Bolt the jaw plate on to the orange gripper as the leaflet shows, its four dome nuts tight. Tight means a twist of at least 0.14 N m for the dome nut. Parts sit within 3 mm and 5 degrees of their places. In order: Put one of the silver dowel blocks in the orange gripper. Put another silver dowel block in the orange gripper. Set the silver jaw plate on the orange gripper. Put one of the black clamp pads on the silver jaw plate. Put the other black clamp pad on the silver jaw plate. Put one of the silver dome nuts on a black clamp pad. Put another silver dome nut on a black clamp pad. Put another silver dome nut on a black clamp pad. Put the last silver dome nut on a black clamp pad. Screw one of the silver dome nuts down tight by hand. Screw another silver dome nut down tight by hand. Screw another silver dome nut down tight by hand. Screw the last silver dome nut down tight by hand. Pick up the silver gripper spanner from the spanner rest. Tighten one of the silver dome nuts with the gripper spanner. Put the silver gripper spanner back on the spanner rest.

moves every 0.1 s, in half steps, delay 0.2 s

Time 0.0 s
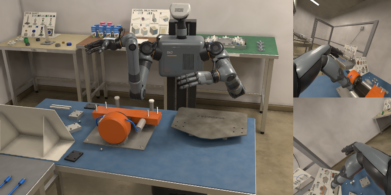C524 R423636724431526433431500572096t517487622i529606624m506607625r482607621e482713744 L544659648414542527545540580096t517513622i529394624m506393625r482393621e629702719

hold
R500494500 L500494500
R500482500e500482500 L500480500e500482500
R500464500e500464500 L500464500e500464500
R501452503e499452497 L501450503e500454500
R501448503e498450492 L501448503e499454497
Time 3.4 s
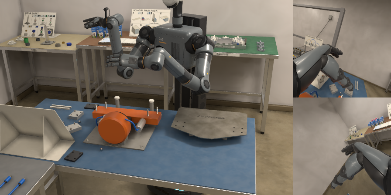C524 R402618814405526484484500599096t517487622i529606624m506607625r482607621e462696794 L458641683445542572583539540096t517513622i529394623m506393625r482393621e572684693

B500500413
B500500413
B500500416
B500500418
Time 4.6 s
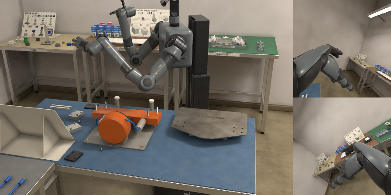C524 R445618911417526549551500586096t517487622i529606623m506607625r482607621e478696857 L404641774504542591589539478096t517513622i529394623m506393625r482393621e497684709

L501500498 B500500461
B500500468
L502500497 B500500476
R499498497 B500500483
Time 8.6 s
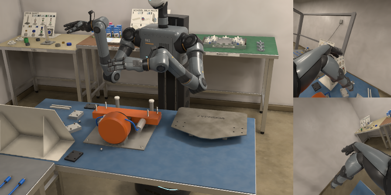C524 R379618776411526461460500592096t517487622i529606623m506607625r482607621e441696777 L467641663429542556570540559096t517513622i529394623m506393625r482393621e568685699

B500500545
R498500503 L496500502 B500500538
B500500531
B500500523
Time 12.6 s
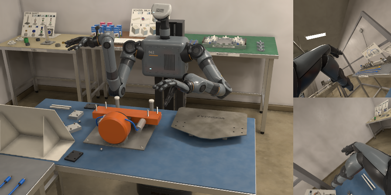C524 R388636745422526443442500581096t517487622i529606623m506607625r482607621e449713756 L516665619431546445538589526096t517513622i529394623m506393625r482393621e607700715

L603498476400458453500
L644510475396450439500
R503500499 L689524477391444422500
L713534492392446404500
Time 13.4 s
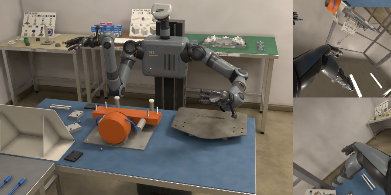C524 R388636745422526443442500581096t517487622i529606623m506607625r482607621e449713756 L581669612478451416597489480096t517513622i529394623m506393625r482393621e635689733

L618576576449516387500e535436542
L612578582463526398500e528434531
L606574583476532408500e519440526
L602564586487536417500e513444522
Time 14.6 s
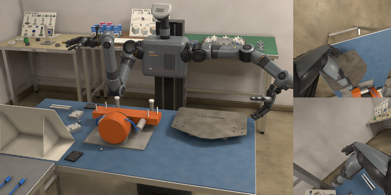C524 R388636745422526443442500581096t517487622i529606623m506607625r482607621e450713756 L639703658404524485476403497096t517513622i529394623m506393625r482393621e649656749

R499500497 L502498501
hold
R500500500
hold
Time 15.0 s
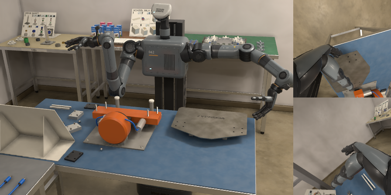C524 R388636745422526444442500581096t517487622i529606623m506607625r482607621e450713756 L640704659405526486474403496096t517513622i529394623m506393625r482393621e649655749

hold
Rr500499500
Rr502480501
R499500502r504449488 L498500499
Rr505438458
Rr503459449
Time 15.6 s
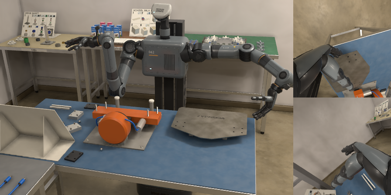C524 R388636745422526443442500581096t517487622i529606623m506607625r483593622e450713756 L640704659405526485474403496096t517513622i529394623m506393625r482393621e649655749

Rr500486462
hold
Rr500500495
Rr500500498
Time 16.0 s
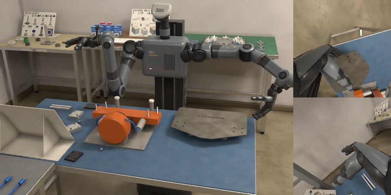C524 R388636745422526443442500581096t517487622i529606623m506607625r487540570e450713756 L640704659405526485474403496096t517513622i529394623m506393625r482393621e649655749

R499498497502498501500
R500494493505496503500
R499490486511492505500e486498503
R497484477518488509500e477496507
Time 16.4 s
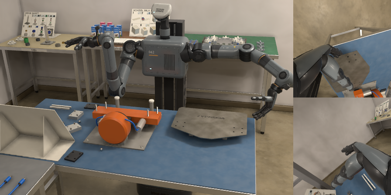C524 R388635745422526443441499581096t517487622i529606623m506607625r487540567e449713756 L640704659405526485474403496096t517513622i529394623m506393625r482393621e649655749

R498480468523482512500e470494510
R502476459530478516500e467492513
R503474453538476518500e460490516
R504472444545472523500e455486517
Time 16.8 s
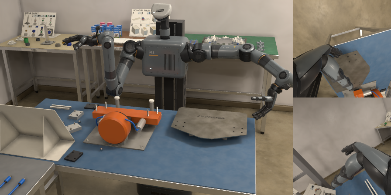C524 R388632739426529439433484573096t517487622i529606623m506607625r487540567e445712758 L640704659405526485474403496096t517513622i529394623m506393625r482393621e649655749

R508472437550470526500e450484521
R511476432557468530500e445480525
R514480427565466535500e442474530
R518488424572466539500e440470534
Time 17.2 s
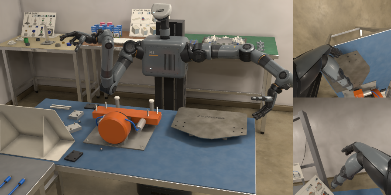C524 R389626726433539437427450547096t517487622i529606623m506607625r487540567e436709761 L640704659405526485474403496096t517513622i529394623m506393625r482393621e649655749

R519496423579466543500e437462539
R517510422583466544500e436458543
R515522425589466547500e439450547
R512536430594466550500e441446551
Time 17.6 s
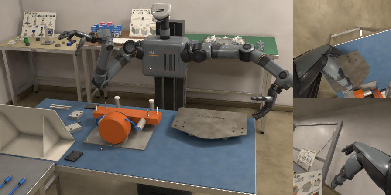C524 R393624710433553448442419492096t517487622i529606623m506607625r487540567e423702768 L640704659405526485474403496096t517513622i529394623m506393625r482393621e649655749

R504550439595466551500e443440555
R494562447600466551500e446432558
R484572460601464550500e453424563
R482584468601462542500e462422554
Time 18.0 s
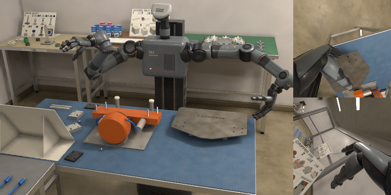C524 R394633696422556471480435427096t517487622i529606623m506607625r487540567e410690779 L640704659405526485474403496096t517513622i529394623m506393625r482393621e649655749

R487600471596458530500e473430544
R497610475587454515500e483438527
R500616484580454504500e488442523
R499616502575456496500e491444523
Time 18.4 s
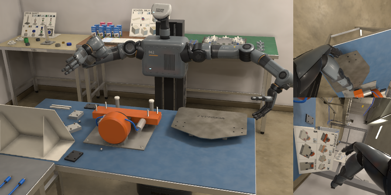C524 R391651689413547486516500401096t517487622i529606623m506607625r487540567e402674790 L640703659405526485474403496096t517513622i529394623m506393625r482393621e649655749

R494610517569458490500e493442526
R489604533561460484500e496444526 Le500502500
R488596547555462479500e500446528 Le500500500
R487588555548466475500e501450529
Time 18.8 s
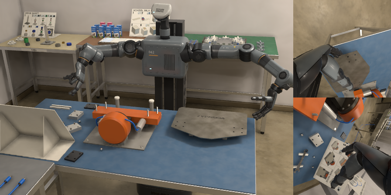C524 R390676690419557487545548425096t517487622i529606623m506607625r487540567e400662795 L640704659405526485474403496096t517513622i529394623m506393625r482393621e649655749

R488574563541470471500e504450528
R489564568532474466500e506452529
R492552568525478463500e508456533
R496540565517482464500e509460531
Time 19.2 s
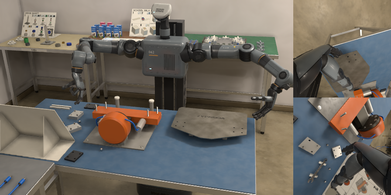C524 R389695702433574490570557457096t517487622i529606623m506607625r487540567e400651801 L640704659405526485474403496096t517513622i529394623m506393625r482393621e649655749

R498530562510486464500e510464530
R500520554502492466500e512466531
R499512548496496467500 L500500500
R498504541493496470500
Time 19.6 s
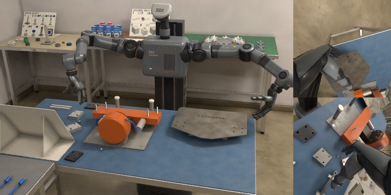C524 R388704715456589491587541472096t517487622i529606623m506607625r487540567e402642808 L640704659405526485474403496096t517513622i529394623m506393625r482393621e649655749

R499500537489498472500
R498496529487502476500
R497492524487504478500
R496490518485504482500
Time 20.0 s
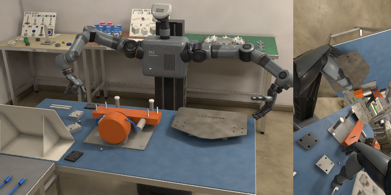C524 R389705723475595483594520472096t517487622i529606623m506607625r487540567e405636814 L640704659405526485474403496096t517513622i529394623m506393625r482393621e649655749

R496488514485504486500
R494488513487504487500
R495490511489504491500e505496515
R496492507492504493500
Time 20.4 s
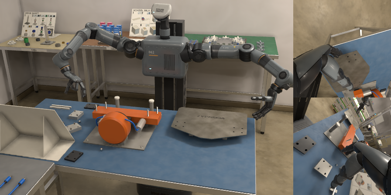C524 R389702726486595473595505469096t517487622i529606623m506607625r487540567e408632819 L640704659405526485474403496096t517513622i529394623m506393625r482393621e649655749

R498494503493502496500
R498498503497502498500
hold
hold
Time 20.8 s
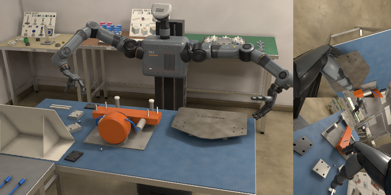C524 R388701728489594468594499466096t517487622i529606623m506607625r487540567e409631821 L640704659405526485474403496096t517513622i529394623m506393625r482393621e649655749

hold
R498524496t500505501i500496501m500495500
R499548490t500510502i499490501m500489500
R499572486t500513502i499489501m500488500
R500586481t500510501i500495500m500495500
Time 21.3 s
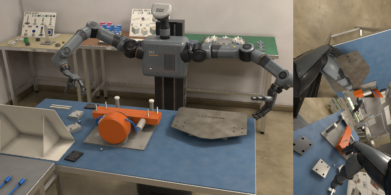C524 R388702728489594467594499466096t517488622i529605624m506606625r487540567e409631821 L640704659405526485474403496096t517513622i529394623m506393625r482393621e649655749

R500584484i500496500m500495500
R501568487t500500501m500497500r500500499
R501548494t500492498i500499500m500498500
R501528498t500497498i500499500m500499500
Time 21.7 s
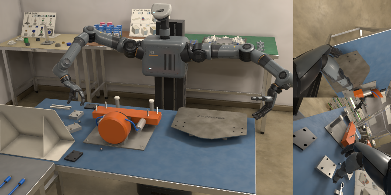C524 R388719724490594468594498466077t517501625i528594625m506595625r487540567e405637815 L640704659405526485474403496096t517513622i529394623m506393625r482393621e649655749

R500512500
Rt500504500
Rt500506501i500497500m500497500
Rt500515501i499493500m500492499r500500498
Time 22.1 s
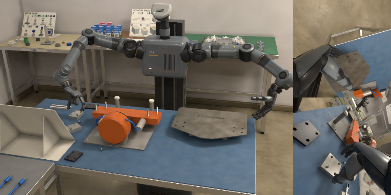C524 R388726723490594468594499466078t517498624i528592625m506593625r487540566e403640812 L640704659405526485474403496096t517513622i529394623m506393625r482393621e649655749

Rt500501500i500501500m500501500r500500501
Rr500500501
hold
hold
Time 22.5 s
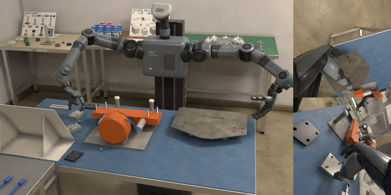C524 R388726723489594468594499466063t517508625i527588625m506588624r487540565e403640812 L640704659405526485474403496096t517513622i529394623m506393625r482393621e649655749

R499510502500498500500
R498520503
R498528503500498500500
R499532502500498500500
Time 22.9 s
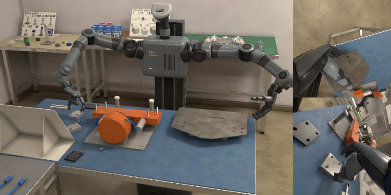C524 R387727723490594467594499466074t517502624i528592625m506593625r487540567e403641812 L640704659405526485474403496096t517513622i529394623m506393625r482393621e649655749

R499534502
R499530502
R500522500
R500512500
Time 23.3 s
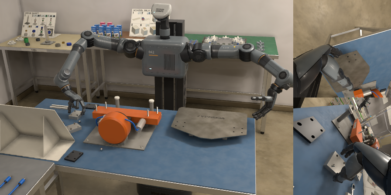C524 R387733723490594467595499467074t517502624i528592625m506593625r487540567e402643810 L640704659405526485474403496096t517513622i529394623m506393625r482393621e649655749

hold
R500504500
hold
hold
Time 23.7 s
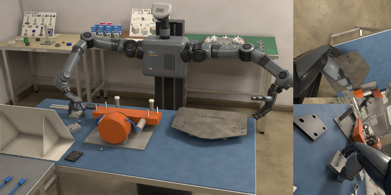C524 R387736723490594467594498467074t517502624i528592625m506593625r487540567e402645809 L640704659405526485474403496096t517513622i529394623m506393625r482393621e649655749

hold
Rt500503500i500495500m500495500
R500502500
R500502500m500495500
Rt500503500i499494500m500495500
Ri499494500m500495500
Rt500503500m500495500
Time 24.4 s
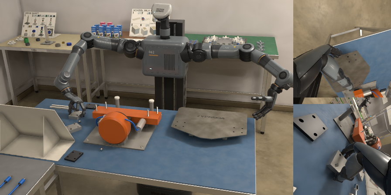C524 R387736723491594467594498467068t517504624i528590624m506588625r487540567e402645809 L640704659405526485474403496096t517513622i529394623m506393625r482393621e649655749

Rt500503500i499494500m500495500
Rt500503500m500495500
Rt500498500i499494501m500499500
Ri499494501
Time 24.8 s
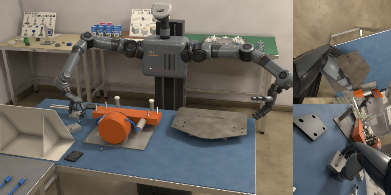C524 R387736723490594467594498467060t517507624i527586624m506581625r487540567e402645809 L640704659405526485474403496096t517513622i529394623m506393625r482393621e649655749

hold
Ri500496500
Rt500499500
Ri500496500
hold
Rt500499500
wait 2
Rt500499500
Rt500510500i500496499m500495499r500500499
Rt501522499i499490499m500489498r500500497
Rt502530496i499486498m500485496
Rm500485496r500500497
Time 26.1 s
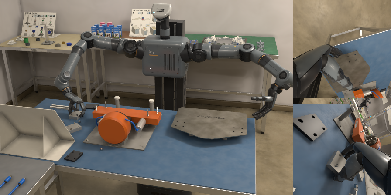C524 R387736723491594467594498467059t517506624i527582625m506581625r487540567e402645809 L640704659405526485474403496096t517513622i529394623m506393625r482393621e649655749

Rt502529495i499483498m500482496r500500497
Rt502529495m500481496r500500497
Rr500500497
Rr500500497
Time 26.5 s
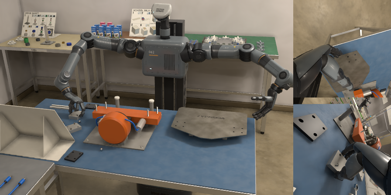C524 R387736723491594467594498467054t517510624i527581625m506580625r487540563e402645809 L640704659405526485474403496096t517513622i529394623m506393625r482393621e649655749

hold
Rt502530495m500482495r500501498
hold
hold
Rr500501499
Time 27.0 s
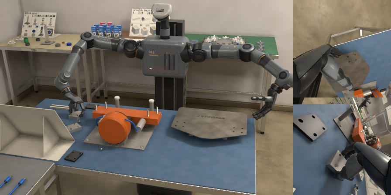C524 R387736723491594467594498467054t517509624i527580625m506579625r487541558e402645809 L640704659405526485474403496096t517513622i529394623m506393625r482393621e649655749

R497500501
R497494501
R501478498501500503500
R508454495501500505500
R519428493504500509500
R533406487507500511500 L503500502
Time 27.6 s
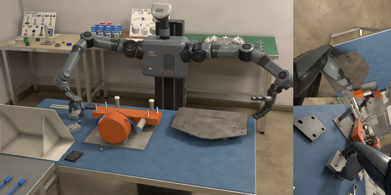C524 R387733723490594468594499467054t517508624i526579625m506579625r487542557e402644810 L640703659405526485474403496096t517513622i529394623m506393625r482393621e649655749

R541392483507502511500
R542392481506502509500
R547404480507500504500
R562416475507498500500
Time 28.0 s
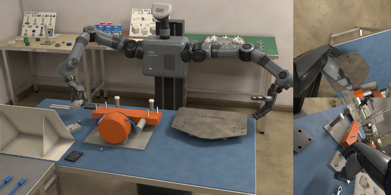C524 R394713720482594472594508467054t517508624i526579625m506579625r487542557e405636816 L640703659405526485474403496096t517513622i529394623m506393625r482393621e649655749

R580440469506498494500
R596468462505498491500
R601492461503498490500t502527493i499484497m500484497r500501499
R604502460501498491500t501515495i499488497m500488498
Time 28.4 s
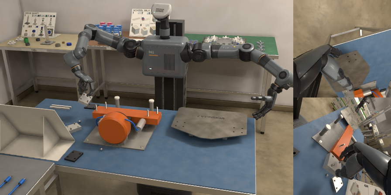C524 R409698715483596476594509468022t518529622i525568623m506566621r487542557e407633816 L640703659405526485474403496096t517513622i529394623m506393625r482393621e649655749

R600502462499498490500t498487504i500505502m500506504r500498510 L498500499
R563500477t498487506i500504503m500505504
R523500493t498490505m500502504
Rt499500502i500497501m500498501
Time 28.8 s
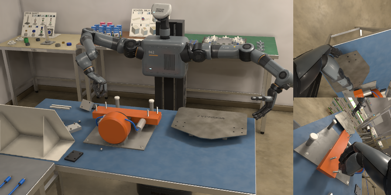C524 R430698707490597478595503469007t518537620i525562623m506560622r487540562e404638809 L640703659405526485474403496096t517513622i529394623m506393625r482393621e649655749

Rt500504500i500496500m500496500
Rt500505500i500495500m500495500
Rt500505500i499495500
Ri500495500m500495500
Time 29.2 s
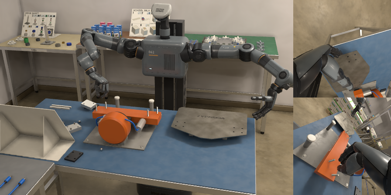C524 R431698706490597477595502469009t517534623i525560625m506558624r487540567e403638808 L640703659405526485474403496096t517513622i529394623m506393625r482393621e649655749

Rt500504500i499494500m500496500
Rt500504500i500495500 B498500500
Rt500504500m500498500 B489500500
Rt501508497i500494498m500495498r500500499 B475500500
